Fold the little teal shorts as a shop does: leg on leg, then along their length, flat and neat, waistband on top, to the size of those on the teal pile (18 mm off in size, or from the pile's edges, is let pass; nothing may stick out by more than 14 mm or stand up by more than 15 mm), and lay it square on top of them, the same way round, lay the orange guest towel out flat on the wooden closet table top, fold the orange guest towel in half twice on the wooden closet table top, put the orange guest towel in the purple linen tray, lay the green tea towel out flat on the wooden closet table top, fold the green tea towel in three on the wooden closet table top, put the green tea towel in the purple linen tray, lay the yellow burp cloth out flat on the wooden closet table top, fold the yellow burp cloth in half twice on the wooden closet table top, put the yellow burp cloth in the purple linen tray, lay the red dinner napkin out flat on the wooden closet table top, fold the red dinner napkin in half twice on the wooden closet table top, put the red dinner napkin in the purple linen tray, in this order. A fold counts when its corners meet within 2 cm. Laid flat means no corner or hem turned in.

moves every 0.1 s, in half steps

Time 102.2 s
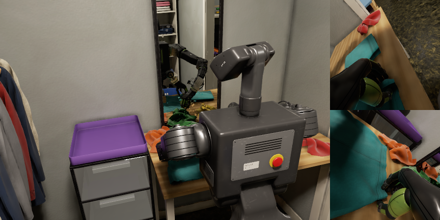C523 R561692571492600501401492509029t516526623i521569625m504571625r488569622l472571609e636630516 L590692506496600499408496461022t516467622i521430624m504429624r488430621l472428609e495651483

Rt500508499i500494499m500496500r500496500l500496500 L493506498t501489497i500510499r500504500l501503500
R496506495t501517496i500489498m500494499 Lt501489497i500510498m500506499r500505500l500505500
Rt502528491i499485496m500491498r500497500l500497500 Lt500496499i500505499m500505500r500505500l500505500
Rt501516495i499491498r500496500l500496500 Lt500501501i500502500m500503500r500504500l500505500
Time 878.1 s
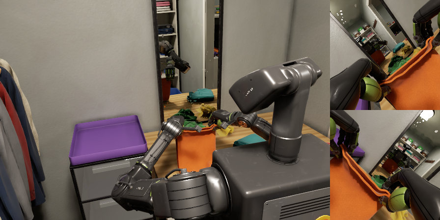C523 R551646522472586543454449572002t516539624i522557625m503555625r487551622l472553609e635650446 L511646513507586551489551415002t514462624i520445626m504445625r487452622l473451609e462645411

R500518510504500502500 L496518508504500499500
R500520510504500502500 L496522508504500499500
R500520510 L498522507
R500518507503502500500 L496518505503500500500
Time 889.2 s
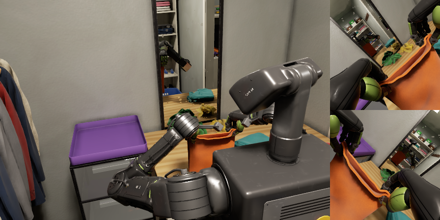C523 R562628472481594530450465579001t516539624i522556625m503555625r487551622l472553609e636644450 L522627464505593535487536407002t515463625i521445626m504446626r487453621l473451609e459640412

R503510488495500496500e515486504 L503510488493500500500t502477491i499514495m501508497
R504516492e519496496 L504518492496500501500t503473489i499516494m501509496
R504526492e521508487 L501526494t503470487i499518493
R504532495499500498500 L499530496498500501500t502477491i499514495m500507497
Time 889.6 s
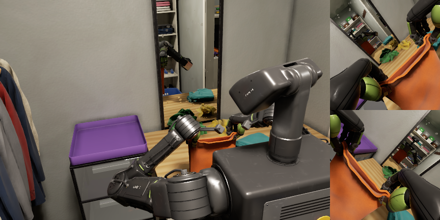C523 R562632471483595528450467580001t516539624i522556625m503555624r487551622l472553609e640643449 L522631462504595532487532406002t515463625i521446626m504446626r487453621l473451609e459641411

R502530496 L499528496
R503522500499500498500 L500522497t503473489i499516494m500508496
R502514503500500500500 L498514501t503469486i499518492m501509495
R500506507504500502500 L496506505503500500500t504466484i498519491m501510495
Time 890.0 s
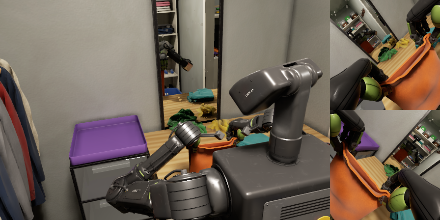C523 R562637471483595527449469580001t516539624i522556625m503555624r487551622l472553609e642646446 L522636462504595531487532406002t517463625i524447626m503446626r487453621l473451609e458644408

R497502517505500504500 L495504514506500498500t503463481i496520490m501511494
R496500525505500504500 L495502524506500498500t503462480m501512494
R495500531505500504500 L492500530507500500500i495521490
R495502534504500502500 L492502536507500500500i498522490
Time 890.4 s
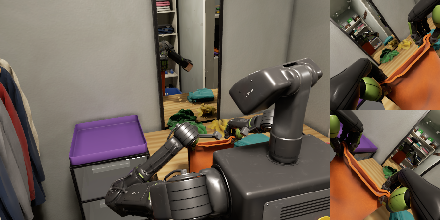C523 R561637476481593530450464579001t516539624i522557625m503555624r487551622l472553609e644647445 L521637467505593535487536407001t516462625i521446626m504447626r487453621l473451609e457645406

R493502538504500502500 L490502537t504463481
R491500539507500502500e492512493 L492500536504500499500
R493500538507500502500e491516491 L492498536507500500500
R493500535505500504500e496510495 L492500536507500500500
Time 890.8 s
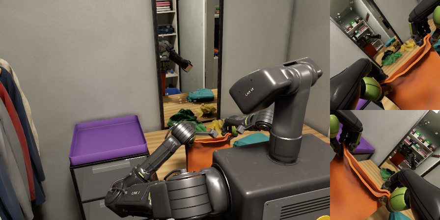C523 R559638484479592533451461578001t516539624i522557625m503555625r487551622l472553609e643649444 L520638476505592539487539409001t517462625i523446626m504447626r487453621l473451609e457646405

R494502532505500504500 L492502533507500500500
R494502529505500504500 L494502529506500498500
R494502529505500504500 L493502528506500498500
R494502529505500504500 L491502529507500500500
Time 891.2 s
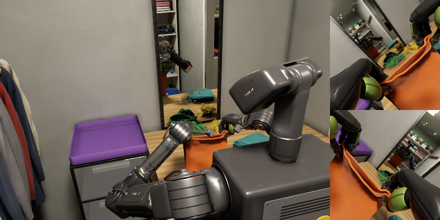C523 R558639491477590536452457576001t516539624i522557625m503555625r487551622l472553609e642650443 L518639483506590542488543410001t517462625i523446626m504447626r487453621l473451609e458647405

R494502529505500504500 L494504529t502469486i497518492m500510495
R494504529505500504500 L494504529504500499500i497519492
R494504529506500501500 L493504528506500498500t502470487i497518493m501509496
R494504526506500501500 L492506523t502475490i500516494
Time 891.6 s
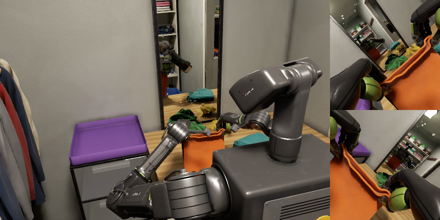C523 R556640498475589539452454575001t516539624i522557625m503555625r487551622l472553609e641651443 L517640490507589546488546412001t515462625i517446626m503447626r487453621l473451609e458648405

R498502514 L494502512503498500500t503471488i503518493m501509496
R500500503 L497498502t503468485i502520491m500510495
Lt502469486i498519492m500510495
Lt500477491i498514494m501508496
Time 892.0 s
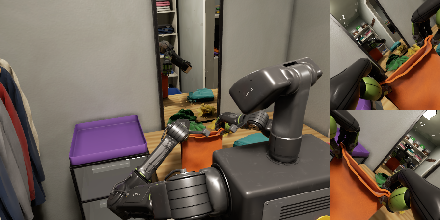C523 R556641501475588540452453574001t516539624i522557625m503555625r487551622l472553609e641651443 L516641492506588547488547412001t516462625i521446627m503447626r487453621l473451609e459648405

Lt501480492i499513495m501507497
R501498502 L500500503502500499500
R499502513501500502500 L498502514504500499500
R498506524504500502500 L497504522
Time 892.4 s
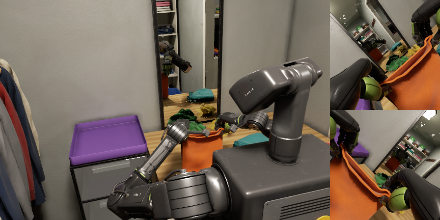C523 R556641502475588540453452574001t516539624i522557625m503555625r487551622l472553609e641651443 L516641493507588548489548413002t516463625i520446627m504447626r487453621l473451609e459648405

R496508528504500502500 L493508528503500500500
R496510528504500502500 L493510528504500499500t501478492i500514495
R494510526504502502500 L493512528504500499500t501475490i500516494m500508496
R495512524504502502500 L493512528504500499500t502471488i499518493m501509496
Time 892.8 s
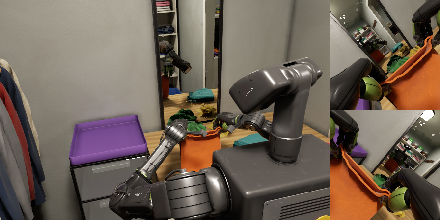C523 R554644508474586543454450573001t516539624i522557625m503555625r487551622l472553609e640652443 L514644500507586550489550414002t516463625i521446627m504447626r487453621l473451609e460649406

R497516522504500502500 L493514525504500499500t502468486i498519492m501510495
R497518522504500502500 L495516524506500501500t503465483i499521490m501511494e503502500
R497518522505500504500 L495516521506500501500t504462481i499523490m501512494
R495516521 L495516521504500499500t501466483i494519491m501511494
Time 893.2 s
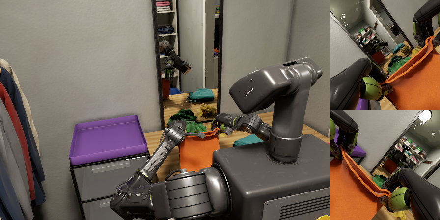C523 R553648514472585545455447572001t516540624i522557625m503555625r487551622l472553609e638654442 L513647506507585553489553416000t518462625i523446627m504447626r487453621l473451609e461650406

R495520521504500502500 L497520520504500499500t500474489i496516494m501509496
R495522521504500502500 L497522520504500499500t499480493i497513495m499507497
R495524516504500502500 L497524520504500499500
R495524514504500502500 L496524518504500499500t500478492m500507497
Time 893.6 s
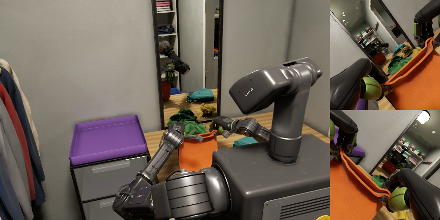C523 R552653519471583547455445570001t516540624i522557625m503555625r487551622l472553609e637655441 L512652511507583555489555418002t517464626i521448626m504447627r487453621l473451609e463652406

R497524512505500504500 L497524512504500499500
R498524511 L498526507504500499500
R500524507504500502500 L499526506506500498500
R500526507505500504500 L498524507507500500500
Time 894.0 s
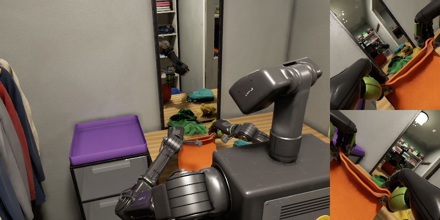C523 R551658521469581549456442569001t516540624i522557625m503555625r487551622l472553609e636658439 L511658513508581558489558419002t517464626i522448626m504447627r487453621l473451609e465655404

R499526506505500504500 L498526504m501508496
R500526503504500502500 L498524501504500499500
R500524500504500502500 L499524498506500498500
R500524497504500502500 L499522496507500500500
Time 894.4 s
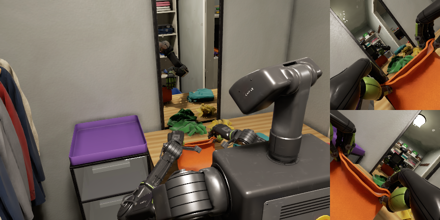C523 R551665523468579552457439567001t516540624i522557625m503555625r487551622l472553609e635661436 L511664514508579561489561422002t517464626i522448626m504447627r487453621l473451609e467659402

R501520492505500504500 L500520490506500501500
R504520485505500504500 L504518485506500498500
R506518481505500504500 L505518479506500498500
R505516476505500504500 L505518476507500500500
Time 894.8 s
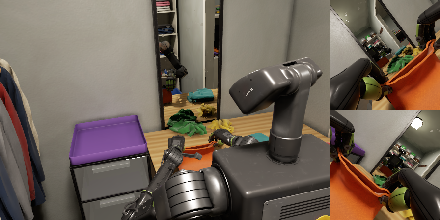C523 R551669520466577554459436565001t516540624i522557625m503555625r487551622l472553609e636665431 L512669512509576564490564424002t517464626i522448626m504447627r487453621l473451609e468663397

R504516475505500504500 L504516475
R506518474505502504500 L505516476504500499500
R507516475504500502500e508516474 L505516476504500499500
R507514475503500500500e509512479 L507516475504500499500
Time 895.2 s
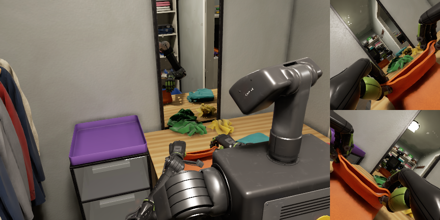C523 R552673515464574557461433562001t516540623i522557625m503555625r487551622l472553609e637670425 L512673507509574567490567427002t517464626i522448626m504447627r487453621l473451609e470668391

R508512477504500502500e507512475 L507514475504500499500
R506512478 L505512476504500499500
R506510481503500500500 L503508480
R502506486 L502506486
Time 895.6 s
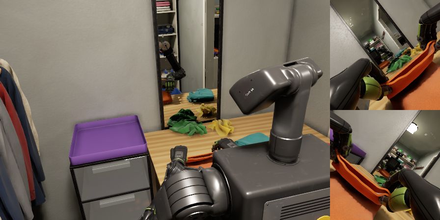C523 R554676511463572559461431561001t516540623i522557625m503555625r487551622l472553609e638672419 L514675502509572568490569428002t517464626i522448626m504447627r487453621l473451609e472671385

R501502492 L500502493
hold
hold
R501498494 L502498493
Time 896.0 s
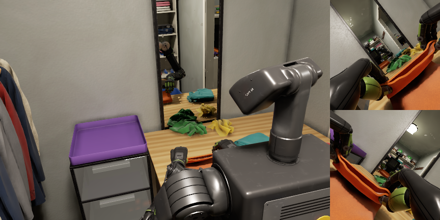C523 R554676510463572559461431561001t516540623i522557625m503555625r487551622l472553609e638673418 L514676502509572568490569428002t517464626i522448626m504447627r487453621l473451609e472671385

R505498489501500502500 L503498488503500500500
R507498485 L505498484
R507498482 L507498482
R506498481 L506500481e496504488
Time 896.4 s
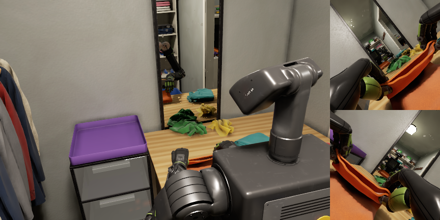C523 R555677507463572559462430560001t516540623i522557625m503555625r487551622l472553609e639674416 L515676499509571569490570429002t517464626i522448626m504447627r487453621l473451609e473673382

R506502481 L506502481502500499500e498504487
R506502481501500502500 L504500482
R506502481 L504498482
R504502482 L504502482
